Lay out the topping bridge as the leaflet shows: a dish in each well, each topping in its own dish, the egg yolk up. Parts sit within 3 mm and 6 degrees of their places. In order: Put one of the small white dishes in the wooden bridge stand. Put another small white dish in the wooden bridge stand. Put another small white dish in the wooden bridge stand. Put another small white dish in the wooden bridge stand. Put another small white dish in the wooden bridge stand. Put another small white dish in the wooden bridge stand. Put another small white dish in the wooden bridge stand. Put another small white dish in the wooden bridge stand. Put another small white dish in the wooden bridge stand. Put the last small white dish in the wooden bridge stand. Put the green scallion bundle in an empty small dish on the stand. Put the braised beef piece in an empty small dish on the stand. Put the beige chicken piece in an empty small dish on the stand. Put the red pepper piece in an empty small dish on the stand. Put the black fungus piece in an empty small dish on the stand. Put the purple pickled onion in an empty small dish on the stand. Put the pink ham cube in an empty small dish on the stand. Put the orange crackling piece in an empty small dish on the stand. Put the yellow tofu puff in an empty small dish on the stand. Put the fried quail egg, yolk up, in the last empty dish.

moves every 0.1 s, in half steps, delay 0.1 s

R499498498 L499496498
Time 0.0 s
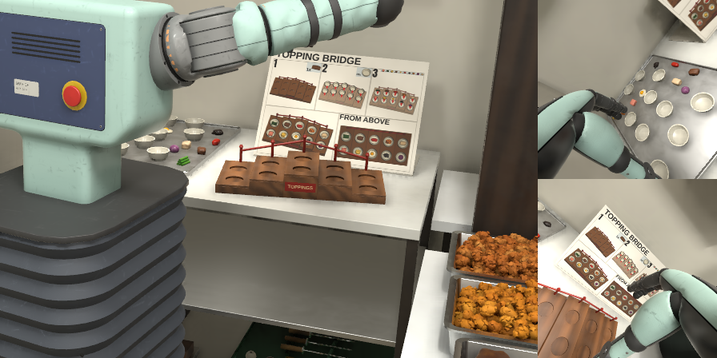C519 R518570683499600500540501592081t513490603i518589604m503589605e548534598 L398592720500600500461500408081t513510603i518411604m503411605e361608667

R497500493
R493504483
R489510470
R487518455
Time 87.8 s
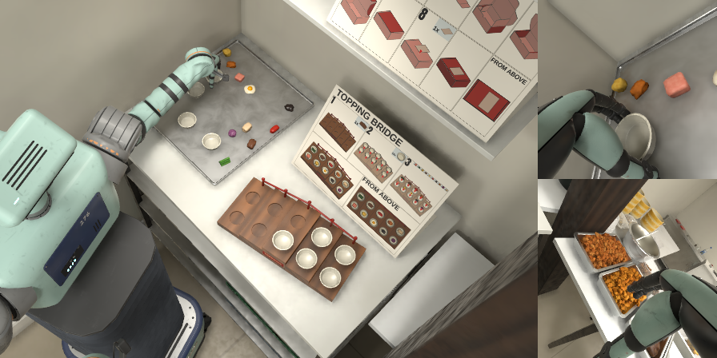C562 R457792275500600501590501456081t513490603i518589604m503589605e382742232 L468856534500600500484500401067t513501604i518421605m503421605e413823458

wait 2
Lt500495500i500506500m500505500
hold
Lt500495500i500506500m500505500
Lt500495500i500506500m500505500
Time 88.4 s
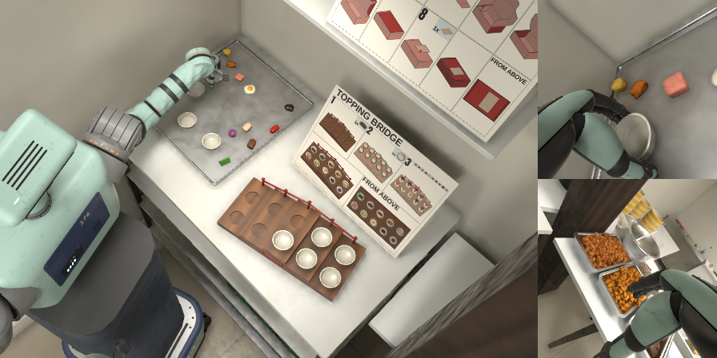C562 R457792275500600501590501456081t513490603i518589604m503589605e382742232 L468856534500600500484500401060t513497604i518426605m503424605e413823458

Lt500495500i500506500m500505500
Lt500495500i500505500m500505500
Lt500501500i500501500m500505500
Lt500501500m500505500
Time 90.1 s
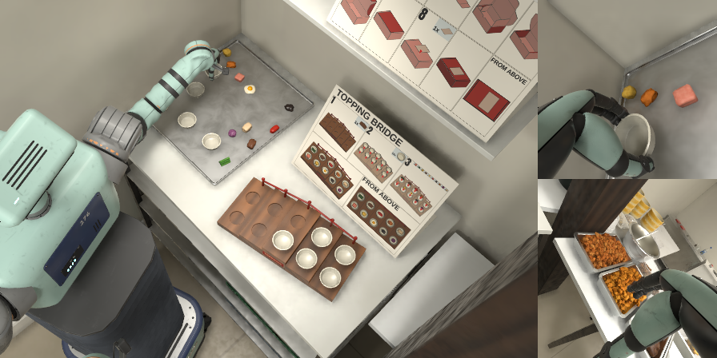C562 R457792275500600501590501456081t513490603i518589604m503589605e382742232 L468847534500600500484500401047t513491604i518432605m503432605e414822459

L525450459500512500500
L534454446500516500500
L537460438499518502500
L538464434499520502500
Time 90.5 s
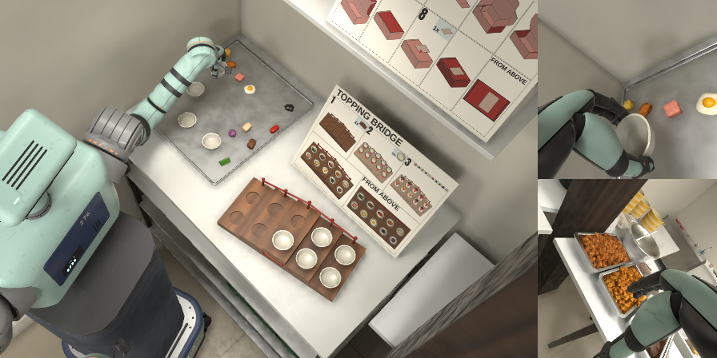C562 R457792275500600501590501456081t513490603i518589604m503589605e382742232 L473837526501600500475500403047t513491604i518432605m503432605e417824458

L537468431500522500500e515510486
L538472429498522499500
L538476426497522500500
L536480425497524500500
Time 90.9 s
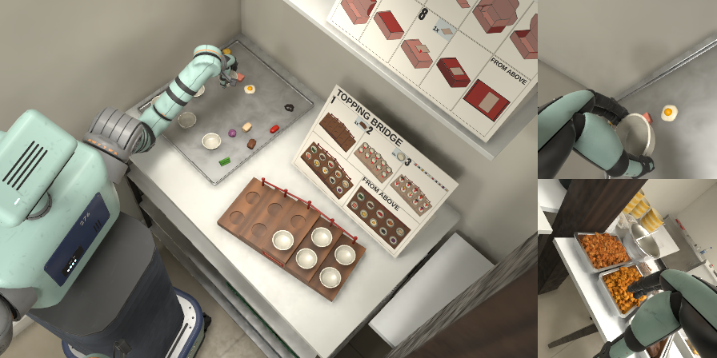C562 R457792275500600501590501456081t513490603i518589604m503589605e382742232 L482830511500600501460501408047t513491604i518432605m503432605e421826454

L535482424498526499500
L535484424500526500500
L533488423499528502500
L532490424497530500500e514508483
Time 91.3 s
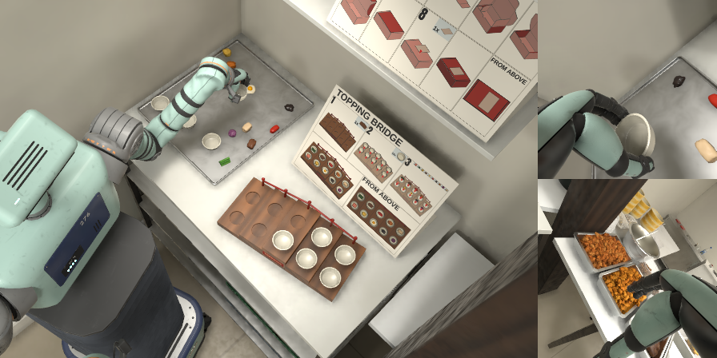C562 R457792275500600501590501456081t513490603i518589604m503589605e382742232 L490826494500600501444501417047t513491604i518432605m503432605e426829449

L532494424498530499500
L532496422498530499500
L532498422497532500500
L532500422497532500500
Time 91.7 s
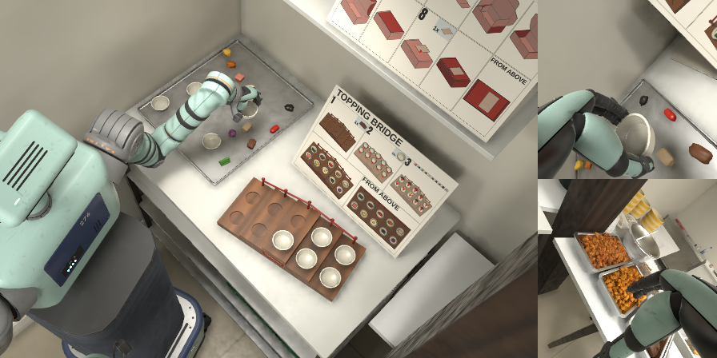C562 R457792275500600501590501456081t513490603i518589604m503589605e382742232 L497825477500600501426501432047t513491604i518432605m503432605e429831445

L533498420498534499500
L533498423498534499500
L533498423497534500500
L533498423497536500500
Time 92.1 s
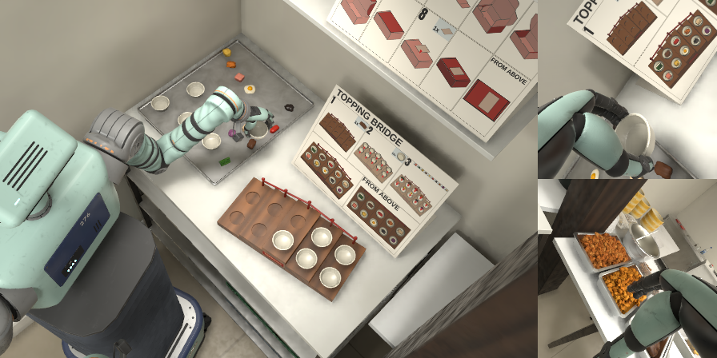C562 R457792274500600501590501456081t513490603i518589604m503589605e382742232 L505825460500600501412500453047t513491604i518432605m503432605e432832441

L535498424498534499500
L535498424498534499500
L535498424498534499500
L535498424500534500500
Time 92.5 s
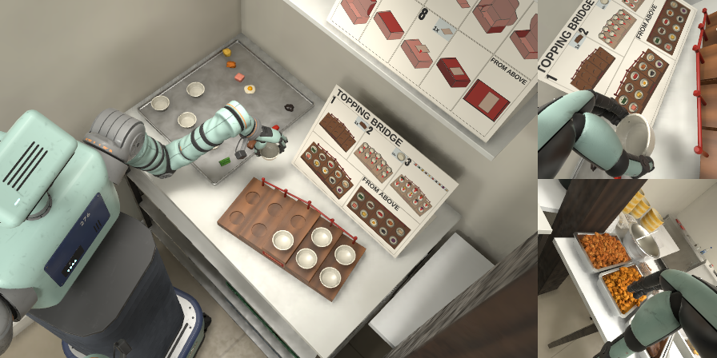C562 R457792274500600501590501456081t513490603i518589604m503589605e382742232 L513826443500600500403500478047t513491604i518432605m503432605e438832439

L535500424500534500500
L536506425498532499500
L535508427498530499500
L535510427498528499500
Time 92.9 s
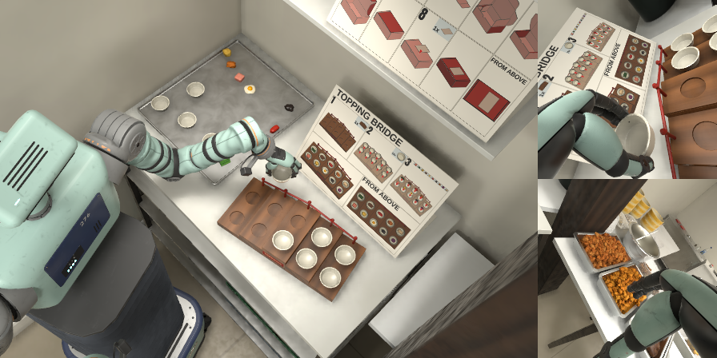C562 R457792274500600501590501456081t513490603i518589604m503589605e382742232 L522827426500600501400500503047t513491604i518432605m503432605e445831436

L534514426497528500500
L532520427498528499500
L527526435498524499500
L519534450498518499500
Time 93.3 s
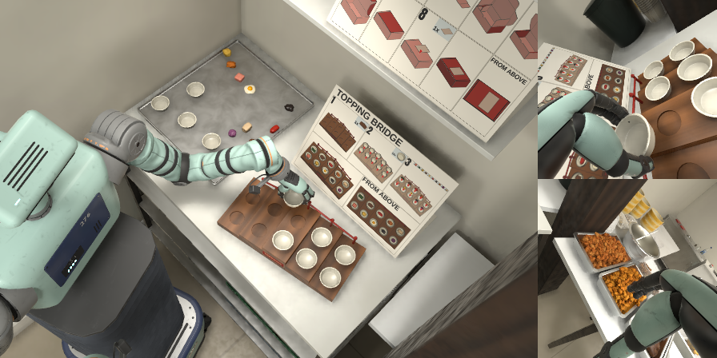C562 R457792274500600501590501456081t513490603i518589604m503589605e382742232 L530830409500600501403499525046t513491604i518432605m503432605e452830432

L512538469498510499500
L504534488498504499500
L498528499
L499520502
